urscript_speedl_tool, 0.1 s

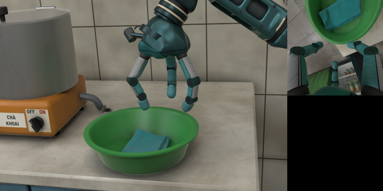R 28 278 738, 0 100 0, 96 0 29, 74, tips 0 -45 152, 40 23 152, -39 23 152. Camera 449, -2 34 94, 100 7 0

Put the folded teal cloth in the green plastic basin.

speedl(in_tool([-0.047, 0.034, 0.011, 0.00, 0.00, 0.00]), a=5)
rq_move(126)
set_thumb([0.000, 0.000, 0.000])
set_index([0.000, 0.000, 0.000])
set_middle([0.000, 0.000, 0.000])
